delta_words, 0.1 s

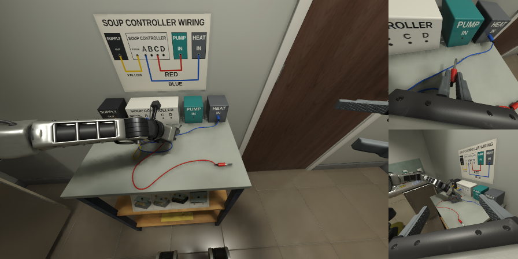R 299 161 183, -89 14 43, 43 -3 90, 110. L -82 395 392, 38 68 63, 89 -9 -44, 13. Base. Camera 1306, 0 70 71, 100 0 0

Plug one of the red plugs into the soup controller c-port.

R right 0 L left 32 away 14 ccw 10 tipright 1 close 13 B500500500
